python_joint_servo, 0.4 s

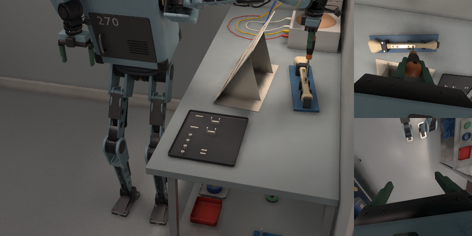R joints 168 -1 -147 139 -39 22 -113, 278 -111 203, 0 0 -100, 0 100 0, 110. L joints 138 53 78 87 70 76 -55, -33 751 235, -1 0 -100, 100 -9 -1, 31. Torso joints 483. Base. Camera 1792 782 1060, -79 -26 -55, -29 96 -2
right.servo_j([2.934, -0.019, -2.568, 2.418, -0.687, 0.382, -1.964])
right.gripper.move(0.110)
left.servo_j([2.405, 0.922, 1.370, 1.524, 1.219, 1.333, -0.958])
left.gripper.move(0.031)
torso.move(0.483)
base.move(0.000, 0.000, 0.000)

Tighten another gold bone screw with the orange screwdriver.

right.servo_j([2.935, -0.020, -2.566, 2.417, -0.686, 0.383, -1.963])
left.servo_j([2.524, 0.913, 1.362, 1.519, 1.130, 1.252, -1.831])
left.gripper.move(0.022)
